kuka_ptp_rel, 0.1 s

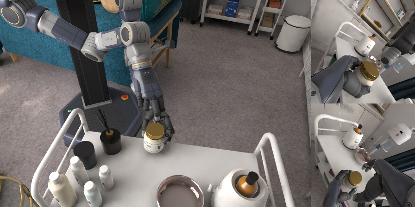R joints -57 68 34 60 -51 -84 22, 573 131 769, 0 0 -100, 100 -2 0, 78, tips 15 0 124, 24 93 126, 6 94 126, -10 40 66, -22 39 60. L joints 5 3 -16 93 -33 -20 115, 598 123 658, 76 -60 -25, -62 -79 0, 61, tips 16 -13 124, 21 -88 125, 4 -90 125, -12 -88 122, -27 -85 109. Torso joints 330. Camera 1054 -61 1287, -67 28 -69, 37 93 1

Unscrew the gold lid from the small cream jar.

R: PTP_REL {A1 -0.67, A2 1.21, A3 -1.17, A4 -2.92, A5 -4.23, A6 -3.10, A7 8.88}
R: GRIP(78.7)
L: PTP_REL {A1 0.17, A2 -2.44, A3 0.10, A4 3.47, A5 1.47, A6 -0.83, A7 -2.27}
L: GRIP(46.0)
